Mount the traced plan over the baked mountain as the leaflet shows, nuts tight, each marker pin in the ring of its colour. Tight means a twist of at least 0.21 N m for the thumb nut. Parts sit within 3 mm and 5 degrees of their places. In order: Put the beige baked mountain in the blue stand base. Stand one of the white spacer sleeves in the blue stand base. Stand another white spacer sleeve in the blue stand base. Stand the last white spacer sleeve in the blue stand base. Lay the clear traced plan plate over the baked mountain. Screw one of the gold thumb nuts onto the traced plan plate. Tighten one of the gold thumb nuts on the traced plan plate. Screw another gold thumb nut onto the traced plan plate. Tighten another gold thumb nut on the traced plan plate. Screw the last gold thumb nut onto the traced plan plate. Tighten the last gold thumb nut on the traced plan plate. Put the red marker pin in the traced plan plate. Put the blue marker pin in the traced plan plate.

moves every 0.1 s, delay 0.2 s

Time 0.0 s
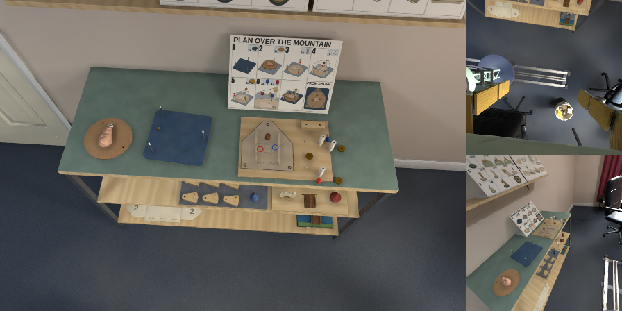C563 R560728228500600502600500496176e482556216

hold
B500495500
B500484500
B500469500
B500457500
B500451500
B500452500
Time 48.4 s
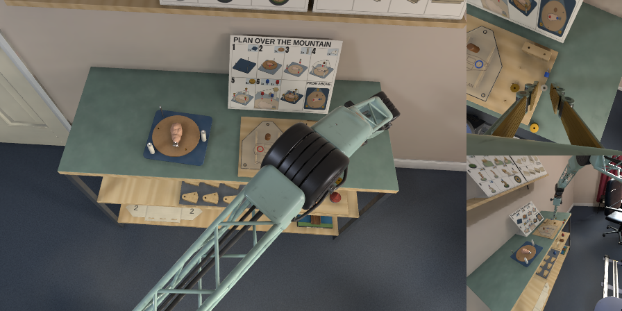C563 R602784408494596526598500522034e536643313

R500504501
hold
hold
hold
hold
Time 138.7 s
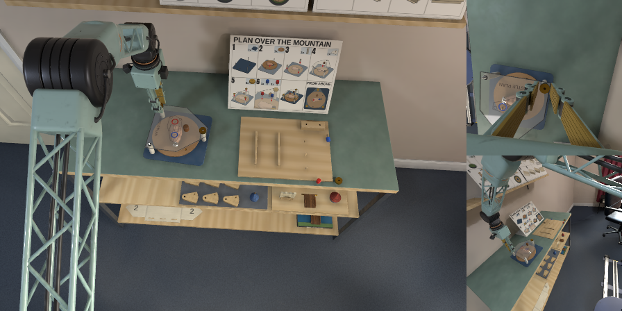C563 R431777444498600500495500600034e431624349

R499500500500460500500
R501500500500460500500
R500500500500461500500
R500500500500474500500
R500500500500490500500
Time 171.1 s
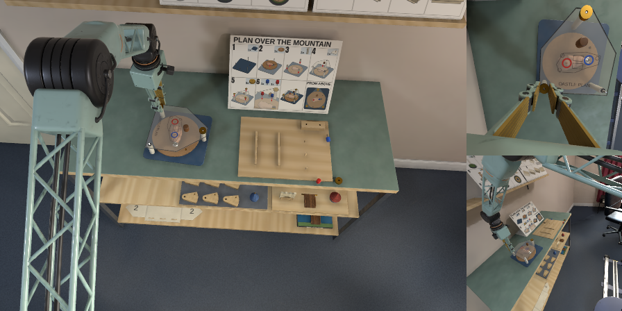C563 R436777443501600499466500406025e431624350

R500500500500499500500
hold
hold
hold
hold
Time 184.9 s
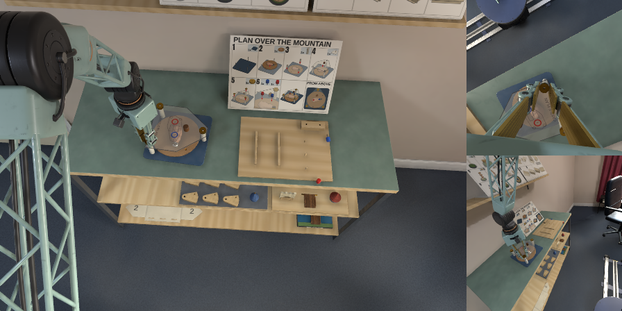C563 R426773400499600498421500561026e427595332

R499503501
R499505501
R500506501
R501506500
R500506500
R500505500
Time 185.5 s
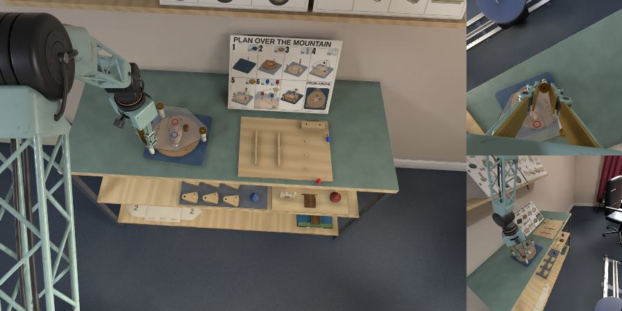C563 R426775400499600498421500561026e427597333

hold
hold
R500502500501517500500
R500502500501534500500
R500501499500539500500
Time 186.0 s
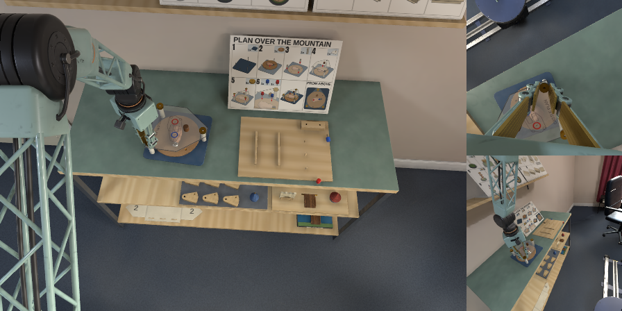C563 R426776401499600499428500569026e427597333

R500501500499539500500
R500501500500540500500
R499501500500540500500
R499501500500540500490
R499501500500540501500
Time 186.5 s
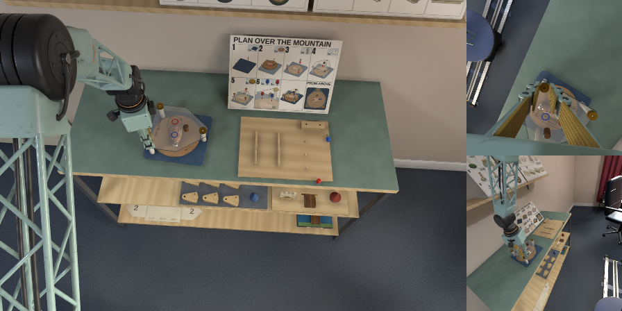C563 R425776402499600500488500599025e427597333

R499501501501539501500
R500501501501539500500
R499501501500540500500
R499501501500540501500
R500501501501540501500
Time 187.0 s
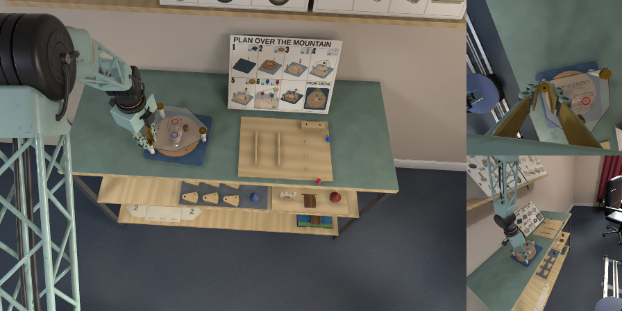C563 R425776404499600501560500580025e427597334

R500501501501540500500
R500501502500540500500
R500501502501539500500
R500501502501539500500
R500501502501540500500
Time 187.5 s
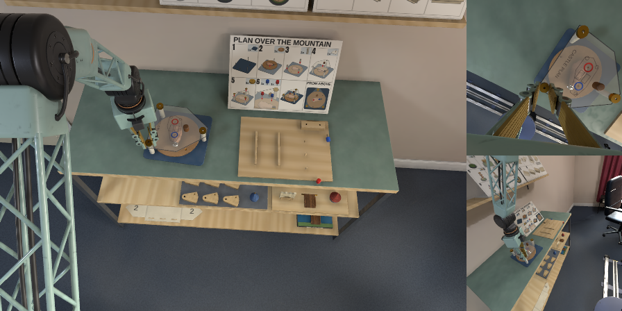C563 R427776405500600502600500509025e427597333

R500501502501540500500
R501501502501540500500
R501501502501540500500
R501501502501540500500
R501501502501540500500
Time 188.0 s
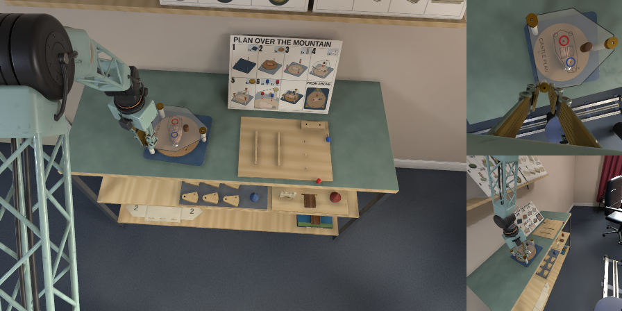C563 R428776404501600501583500444025e427597333

R501501502501540500500
R501501502501539500500
R502501501501539500500
R502501501501540500500
R502501501501540500500
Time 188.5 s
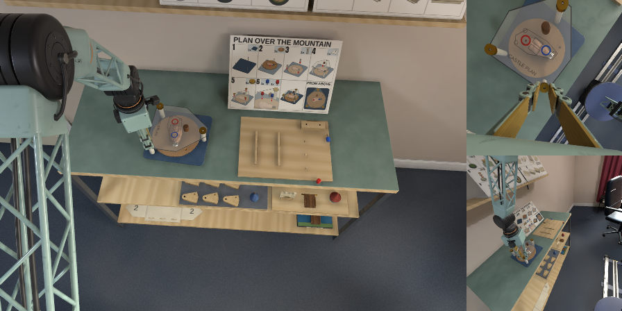C563 R429776403502600500521500402025e427597334

R502501501501540500500
R502501501501540500500
R502501500500540500500
R502501500500540500500
R502502500501539500500
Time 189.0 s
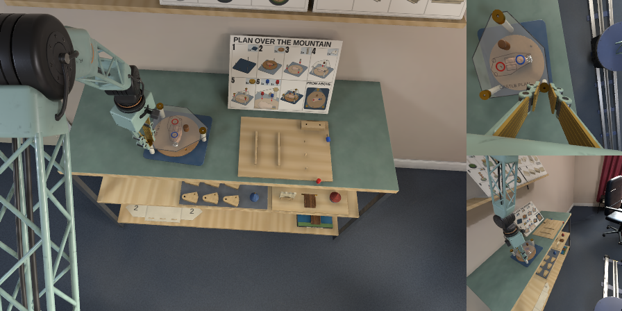C563 R429776401502600499447500415025e427598334

R502502500500539500500
R502501500500539499500
R501501500500526499500
R501501499500510500500
hold
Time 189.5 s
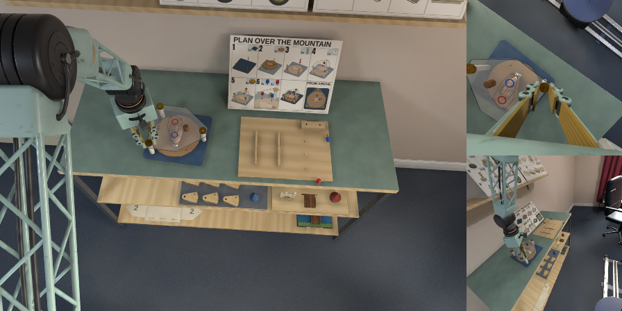C563 R428776400501600498404500472025e427598334

hold
R500500500500500500500
hold
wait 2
R500500500500500500515
R500500500500500500509
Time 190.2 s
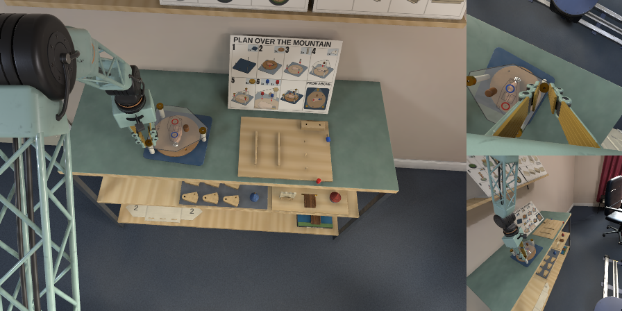C563 R428776400500600499403500476025e427598334

hold
hold
hold
hold
R500500500500496500500
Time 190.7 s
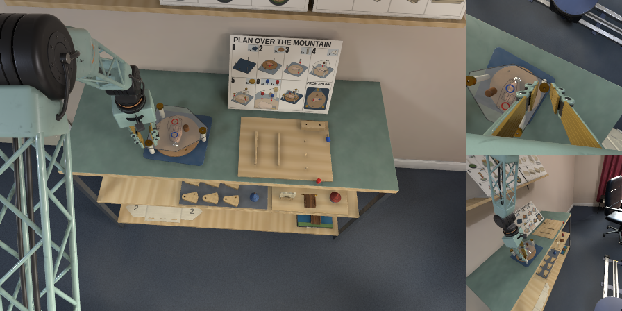C563 R428776400500600498403500476034e427598334

R500501499500481500500
R500501499500466500500
R500501499500460499500
R500501500500459499500
R500501500500460500500
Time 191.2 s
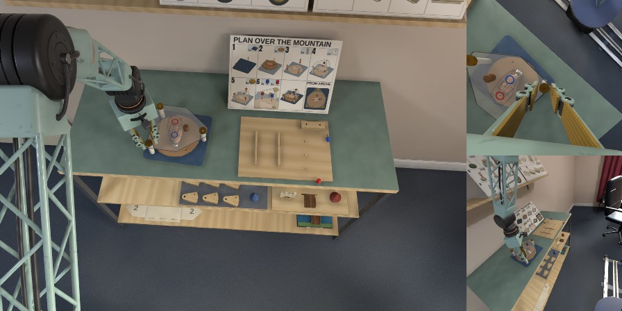C563 R429777400502600499422501437034e427598334

R501500500499460500500
R501500500499460500500
R500500500500460500500
R500500500500460500500
R500500500500460500500
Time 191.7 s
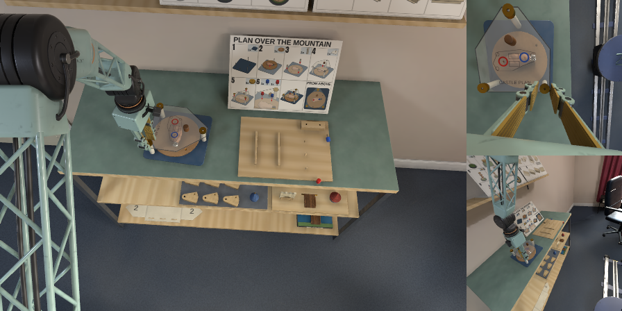C563 R430777402502600500489500401034e427598334

R500500501500460500500
R500500500500460500500
R500500500500460500500
R500500500500459500500
R500500500500459500500
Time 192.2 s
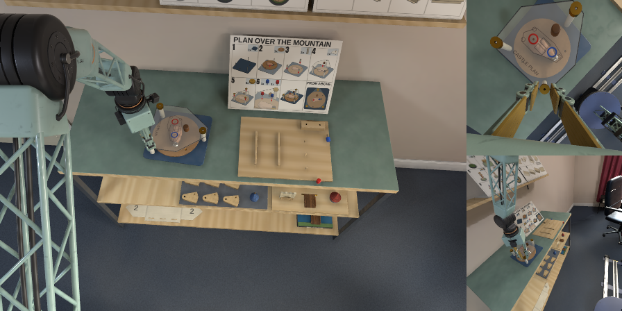C563 R429777405502600502568500427034e427598334

R500500500500460500500
R500500500500460500500
R500500500500460500500
R499500499500460499500
R500500500500460499500
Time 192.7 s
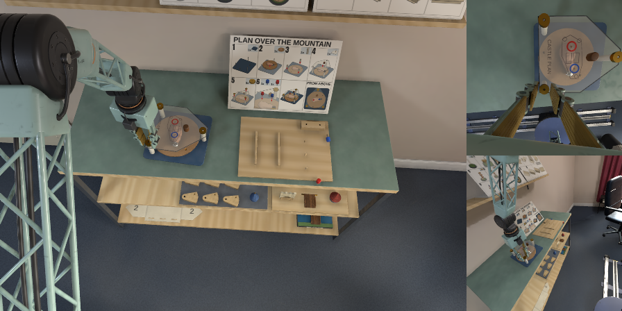C563 R427777406500600502600500496034e427598334

R500500500500460500500
R500500500499460500500
R500501500499460500500
R500500500500460500500
R501500500500460500500
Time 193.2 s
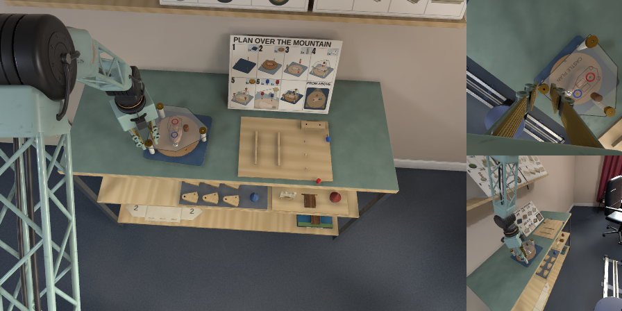C563 R425777405499600501579500562034e427598334

R500500500500460500500
R500501500500460500500
R500500499500460500500
R500499500500460500500
R500500500500460500500
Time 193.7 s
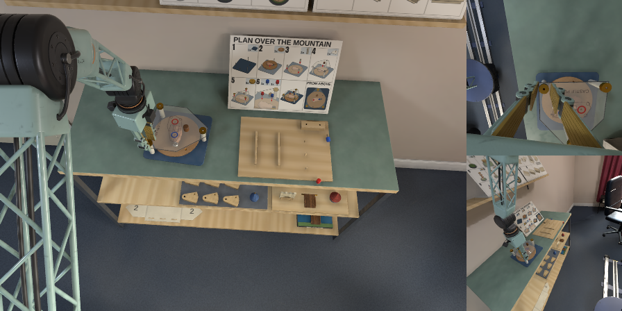C563 R424777403498600500505500600034e427598334

R500500500500460500500
R500500500500460500500
R500500500500460500500
R500500500500459500500
R500500500500461500500
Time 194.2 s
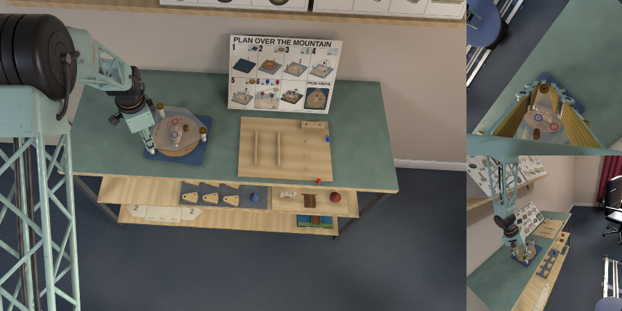C563 R425777401499600499433500575034e427598334

R500500500500476500500
R500500500500492500500
hold
hold
R500500500500501500485
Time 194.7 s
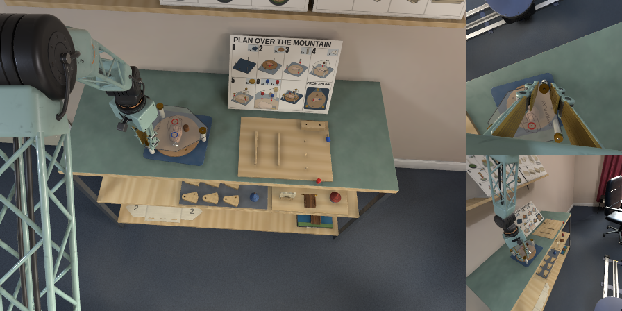C563 R426777400499600498414500551034e427598334

hold
R500500500500500500500
hold
hold
hold
